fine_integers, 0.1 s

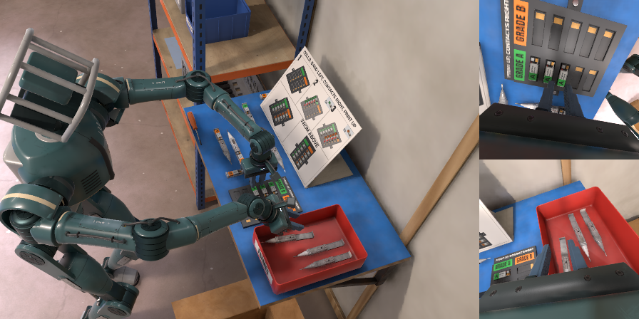R 720 27 111, 69 31 -66, 41 -91 0, 34. L 575 185 53, 1 0 -100, -87 -49 -1, 20. Base. Camera 614 -767 1378, -7 61 -79, 98 18 6
72019,2684,11113,-26534,-5636,-12119,3357,57481,18502,5267,-27126,15774,-72,2048,0,0,0

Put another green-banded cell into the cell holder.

69341,3306,11913,-25709,-7247,-11745,3357,57772,21790,5567,-27135,15775,-50,2548,0,28,3
